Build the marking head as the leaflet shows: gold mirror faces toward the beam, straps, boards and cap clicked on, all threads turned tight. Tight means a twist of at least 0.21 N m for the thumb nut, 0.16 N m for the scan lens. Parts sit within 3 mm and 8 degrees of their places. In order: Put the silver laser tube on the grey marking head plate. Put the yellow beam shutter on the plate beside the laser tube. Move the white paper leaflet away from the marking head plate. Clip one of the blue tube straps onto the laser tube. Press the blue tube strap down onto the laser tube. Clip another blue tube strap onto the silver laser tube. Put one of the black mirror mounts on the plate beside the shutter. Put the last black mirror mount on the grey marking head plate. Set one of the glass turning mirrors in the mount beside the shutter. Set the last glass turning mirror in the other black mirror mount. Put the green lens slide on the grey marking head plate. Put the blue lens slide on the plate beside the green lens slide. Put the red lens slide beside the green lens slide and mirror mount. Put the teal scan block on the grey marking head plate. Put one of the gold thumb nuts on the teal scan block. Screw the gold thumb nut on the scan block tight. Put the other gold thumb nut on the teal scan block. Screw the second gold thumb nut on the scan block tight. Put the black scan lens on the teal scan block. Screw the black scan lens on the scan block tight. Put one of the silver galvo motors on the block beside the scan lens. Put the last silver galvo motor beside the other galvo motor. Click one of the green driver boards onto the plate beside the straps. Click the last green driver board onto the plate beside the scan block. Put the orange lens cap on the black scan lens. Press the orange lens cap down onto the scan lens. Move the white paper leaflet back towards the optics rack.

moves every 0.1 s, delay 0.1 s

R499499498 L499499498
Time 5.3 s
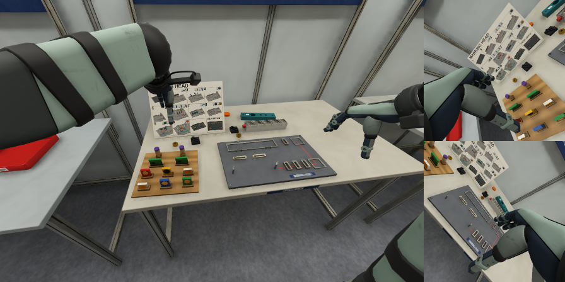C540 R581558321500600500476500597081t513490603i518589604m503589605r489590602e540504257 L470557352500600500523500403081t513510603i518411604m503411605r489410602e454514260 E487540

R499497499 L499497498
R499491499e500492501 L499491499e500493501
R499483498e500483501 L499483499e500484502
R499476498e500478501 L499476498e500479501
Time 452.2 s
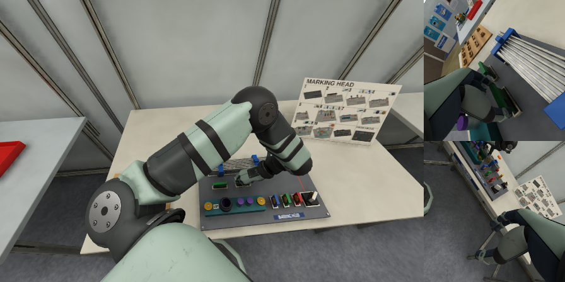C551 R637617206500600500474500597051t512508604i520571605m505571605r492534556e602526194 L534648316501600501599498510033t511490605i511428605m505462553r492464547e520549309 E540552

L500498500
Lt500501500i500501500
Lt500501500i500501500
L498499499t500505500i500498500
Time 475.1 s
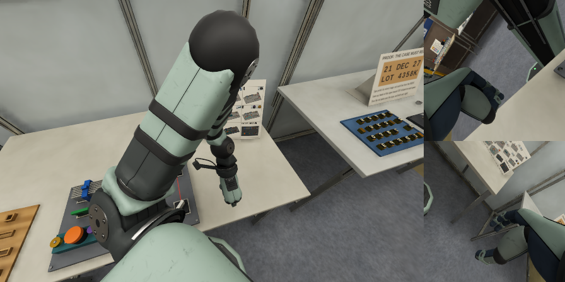C551 R636617205500600500474500597051t512508604i520571605m505571605r492534556e601526194 L513633292500600500466500594000t518463568i515462604m505464563r491467555e503521303 E540552

B535468489
B530473490
B525477491
B520482493
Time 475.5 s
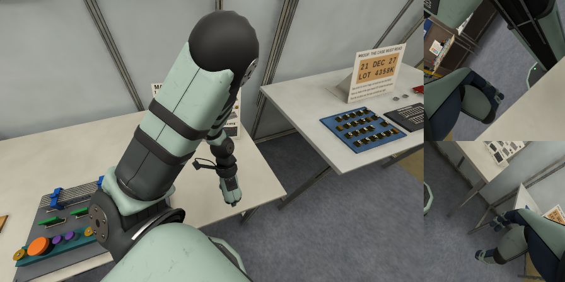C552 R636617205500600500474500597051t512508604i520571605m505571605r492534556e600526194 L513633292500600500466500594000t518463568i515462604m505464563r491467555e502521303 E540552

B515487495
B509492497
hold
hold
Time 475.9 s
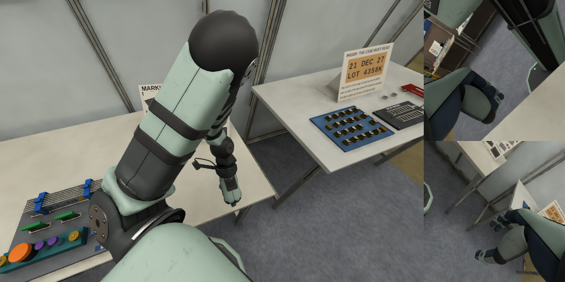C551 R636617205500600500474500597051t512508604i520571605m505571605r492534556e600526194 L513633292500600500466500594000t518463568i515462604m505464563r491467555e502521303 E540552

hold
hold
hold
hold
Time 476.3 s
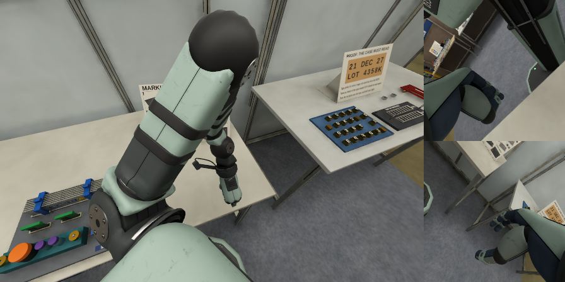C551 R637617206500600500474500597051t512508604i520571605m505571605r492534556e602526194 L513633292500600500466500594000t518463568i515462604m505464563r491467555e504521303 E540552

hold
hold
hold
Lt500499503i499495502m500500501
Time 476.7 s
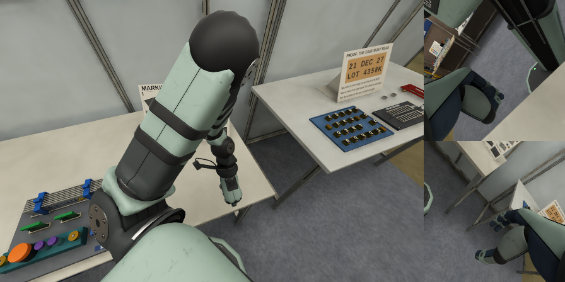C551 R637617206500600500474500597051t512508604i520571605m505571605r492534556e601526194 L513633292500600500466500594000t518463568i515462604m505464563r491467555e503521303 E540552

Lt499502516i499484504m499499511
Lt497517533i500467504m499490529
Lt496537533i502463501m499465539
Lt496544519i504470498m501454529
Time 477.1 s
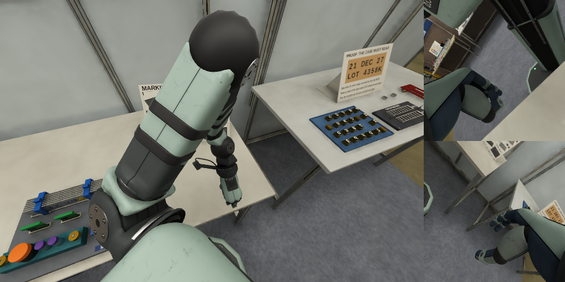C551 R637617206500600500474500597051t512508604i520571605m505571605r492534556e602526194 L513633292500600500466500594000t517466585i514445608m504463576r491467555e503521303 E540552

Lt498530504i504480497m501460513
Lt499515497i504488497m501476501
hold
Lm500496499
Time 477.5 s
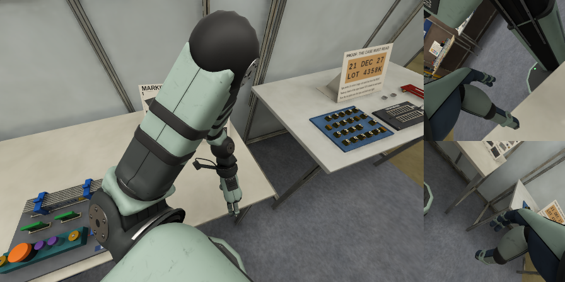C551 R637617206500600500474500597051t512508604i520571605m505571605r492534556e602526194 L513633292500600500466500594081t513507604i519414605m505414606r491467555e503521303 E540552

hold
Lt500501500
hold
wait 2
L498488500t500492501i500503501m500504500
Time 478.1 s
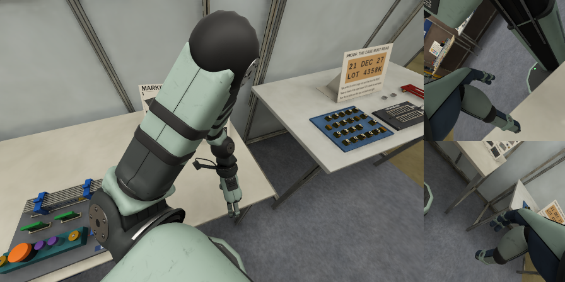C551 R637617206500600500474500597051t512508604i520571605m505571605r492534556e602526194 L513633292500600500466500594081t513511603i520411604m505410605r491467555e503521303 E540552

L497475501500498500500t500488501i500506501m500507500
L495461508500493500500t500487501i500509501m500510500
L492453518501488500500t500488500i500510500m500510500
L487455533501479501500t500494500i500510500m500511500
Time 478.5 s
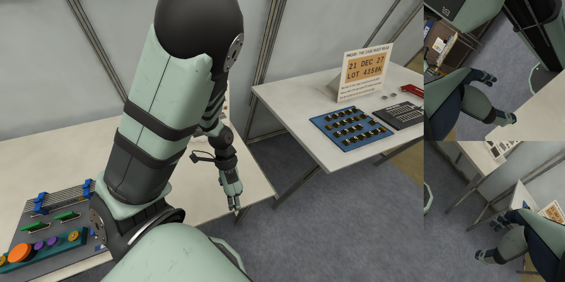C551 R636617205500600500474500597051t512508604i520571605m505571605r492534556e601526194 L512620295500600500460500592066t513498604i520419606m505419605r491467555e496513298 E540552

L482463545501471501500t500496500i500504500m500505500
L479473555501466501500i500504500m500505500
L478481559502463502500t500496500i500501500m500501500e476497506
L479488558502462503500t500490500i500503500m500503500r500499499e494502508
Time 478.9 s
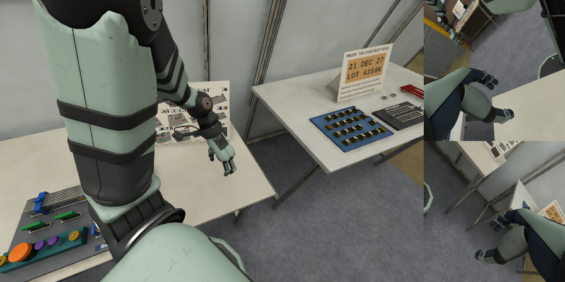C551 R637617206500600500474500597051t512508604i520571605m505571605r492534556e602526194 L506606315498600502425497566053t513493604i520427605m505427605r491467555e478505295 E540552

L481491556501462503500t499500500r500499500e501504510
L481491557501462503500t500503500i500502500e495505513
L480491559501462503500r500500501
L479490558501462502500
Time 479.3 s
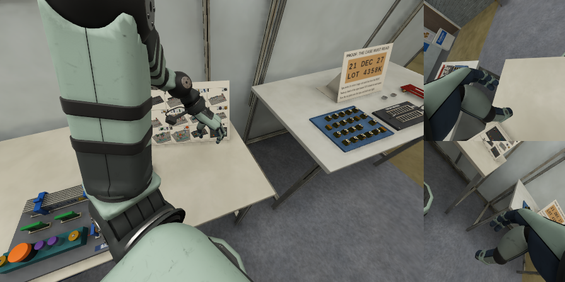C551 R637617206500600500474500597051t512508604i520571605m505571605r492534556e602527194 L497602339492600500402492516049t513491605i520429605m505429605r491466555e474506299 E540552

L478490557501462502500
L478488558500462502500
L479487560499462503500
L480488559499462503500
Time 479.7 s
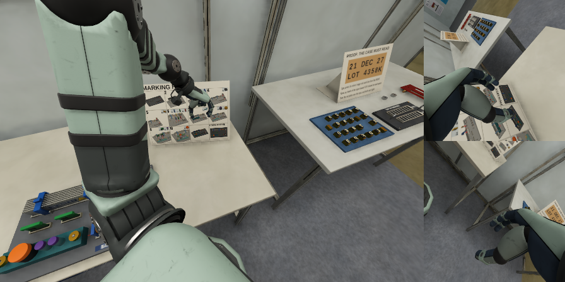C551 R637617205500600500474500597051t512508604i520571605m505571605r492534556e602526194 L489597364490599495408489461050t513492604i520429605m505429605r491466556e470507303 E540552

L480488556499462502500
L479488555499462502500
L478488556499462502500
L478488557499462502500
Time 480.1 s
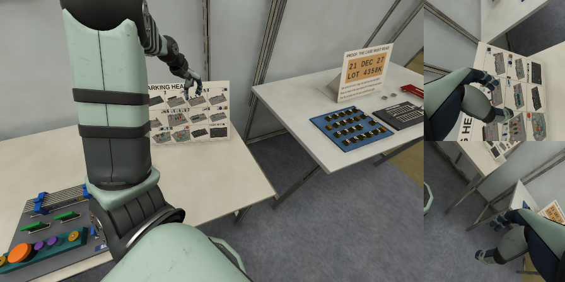C552 R637617205500600500474500597051t512508604i520571605m505571605r492534556e602526194 L480592388492599487443485419050t513492604i520429605m505429605r491466556e469511310 E540552

L478489557498463501500
L481491550498466501500
L484493541499471501500
L489495528500479500500
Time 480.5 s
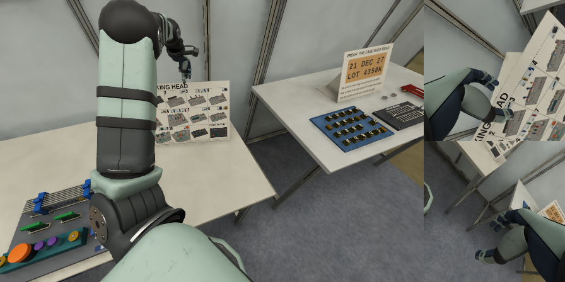C552 R637617205500600500474500597051t512508604i520571605m505571605r492534556e602526193 L472588410498598481491481402050t513492604i520429605m505429605r491466556e468521322 E540552

L492499517500487500500
L496505508500494500500
L499511503
L500509500
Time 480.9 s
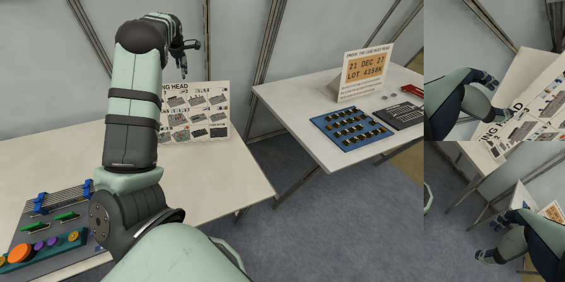C552 R637617205500600500474500597051t512508604i520571605m505571605r492534556e602526193 L469588417502598481508481402050t513492604i520429605m505429605r491466556e468529328 E540552

hold
L499500499
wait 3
L500500498
hold
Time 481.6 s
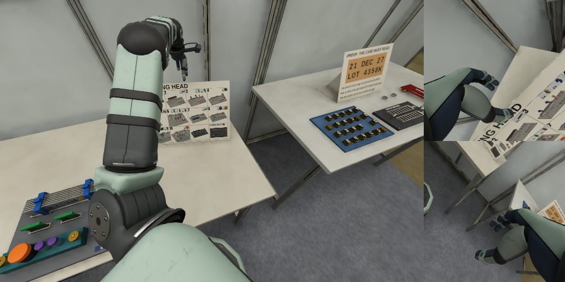C552 R637617205500600500474500597051t512508604i520571605m505571605r492534556e602526193 L469590418502598481508481402050t513492604i520429605m505429605r491466556e468530329 E540552

hold
hold
L499506495500499500500
L498514491
L498519489
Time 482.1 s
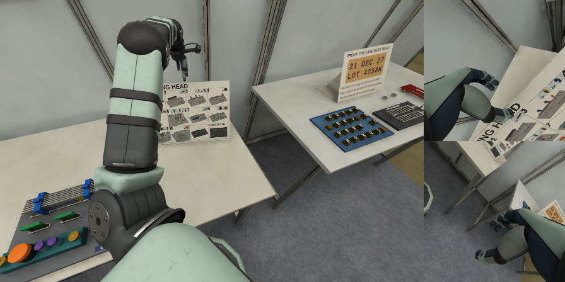C552 R637617205500600500474500597051t512508604i520571605m505571605r492534556e602526193 L469591417502598481508481402050t513492604i520429605m505429605r491466556e469529329 E540552

L499519488
L499517489
L499513491
hold
